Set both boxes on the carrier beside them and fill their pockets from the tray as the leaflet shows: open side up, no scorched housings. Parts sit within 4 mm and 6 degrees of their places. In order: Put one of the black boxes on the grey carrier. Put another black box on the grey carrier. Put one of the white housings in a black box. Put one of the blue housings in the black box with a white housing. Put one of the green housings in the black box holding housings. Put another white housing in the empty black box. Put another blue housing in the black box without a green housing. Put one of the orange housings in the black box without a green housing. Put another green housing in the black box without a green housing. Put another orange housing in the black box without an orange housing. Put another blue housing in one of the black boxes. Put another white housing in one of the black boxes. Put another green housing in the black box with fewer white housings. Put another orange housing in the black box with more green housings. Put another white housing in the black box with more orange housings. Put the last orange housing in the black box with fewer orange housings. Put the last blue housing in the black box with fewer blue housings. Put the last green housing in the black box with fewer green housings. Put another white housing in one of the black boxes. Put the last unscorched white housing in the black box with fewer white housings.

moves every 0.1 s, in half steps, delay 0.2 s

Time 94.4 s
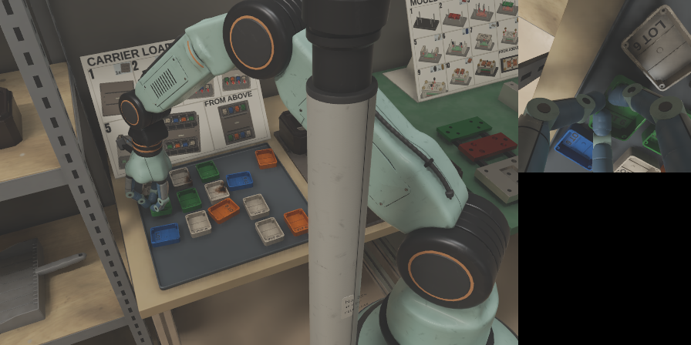C542 R437680422486599495593514534008t500492644i512504647m486505646e505567388

hold
hold
R503486503t500515490i473487481m527488482
R511470505t500513492i475488483m524489484
R540456516t500512493i477489485m523490486
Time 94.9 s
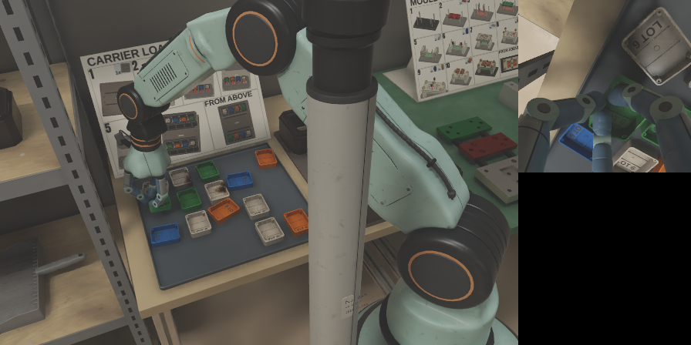C542 R437677422486599495593514534008t500492644i512504647m486505646e506565387

R570454528499500499500t500511494i478490486m522490487
R597466540500500497500i479491487m521491488
R610486544501500493500t500510494m520491488
R616494544503500491500i480491487
R617496545503500491500i480491488m519492489
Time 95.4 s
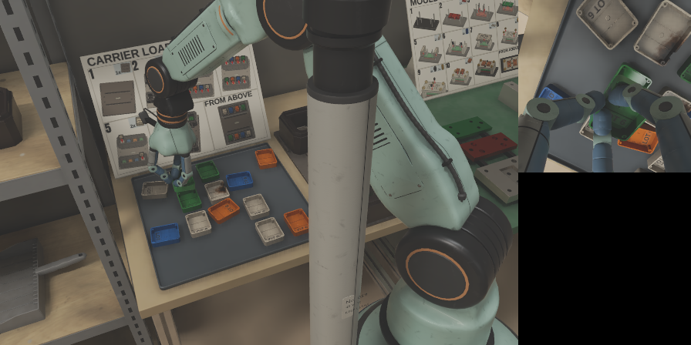C542 R451668428487599495593514534008t500492645i512505647m487505646e516557387

R618496544503500491500t500510495
R616496544503498491500i481492488
R616496544503498491500t500509495
R617496545503500491500
R616494544503500491500
